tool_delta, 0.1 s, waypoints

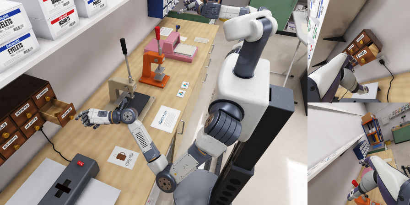R 165 423 1192, -82 39 42, 39 -15 91, 96, tips 15 -12 123, 21 106 124, 4 106 125, -13 107 122, -28 104 102. L -318 735 603, -69 72 0, 72 69 0, 55, tips 15 1 124, 15 -94 125, 6 -44 74, -10 -40 66, -22 -39 60. Base. Camera 1043, 0 71 71, 100 0 0

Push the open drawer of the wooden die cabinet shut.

R500500501500500500500 L513493529501501502499t501500500m500500500r500500499l500499499 B500500499
